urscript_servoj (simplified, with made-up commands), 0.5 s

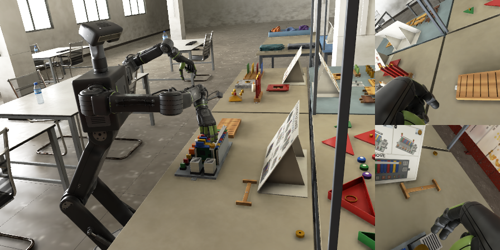R joints 87 9 -97 84 67 -113 144, 497 -64 162, 1 0 -100, 32 -95 0, 45, tips 14 16 125, 24 76 126, 5 75 125, -10 40 62, -21 40 57. L joints 92 96 -68 122 77 -84 44, 379 450 336, 0 -1 -100, -94 -34 0, 35, tips 15 -12 124, 15 -81 126, 6 -43 74, -10 -41 66, -22 -39 59. Torso joints 461. Base. Camera 532 -1401 756, -10 93 -36, 99 6 -10
right: servoj([1.5188, 0.1566, -1.6990, 1.4747, 1.1650, -1.9667, 2.5214])
right: rq_move(135)
right: set_thumb([0.014, 0.016, 0.125])
right: set_index([0.024, 0.076, 0.126])
right: set_middle([0.005, 0.075, 0.125])
right: set_ring([-0.010, 0.040, 0.062])
right: set_little([-0.021, 0.040, 0.057])
left: servoj([1.6029, 1.6818, -1.1794, 2.1243, 1.3393, -1.4670, 0.7709])
left: rq_move(162)
left: set_thumb([0.015, -0.012, 0.124])
left: set_index([0.015, -0.081, 0.126])
left: set_middle([0.006, -0.043, 0.074])
left: set_ring([-0.010, -0.041, 0.066])
left: set_little([-0.022, -0.039, 0.059])
set_torso([0.461])
set_base([0.000, 0.000, 0.0000])

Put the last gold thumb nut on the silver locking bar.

right: servoj([1.5802, 0.1513, -1.7388, 1.4772, 1.2340, -1.9435, 2.5277])
right: rq_move(137)
right: set_index([0.024, 0.077, 0.125])
right: set_middle([0.006, 0.076, 0.126])
right: set_ring([-0.010, 0.040, 0.066])
right: set_little([-0.021, 0.040, 0.059])
left: servoj([1.6036, 1.6807, -1.1780, 2.1235, 1.3401, -1.4698, 0.7705])
left: rq_move(163)
left: set_little([-0.021, -0.038, 0.059])
set_torso([0.459])
set_base([0.000, 0.000, -0.0005])
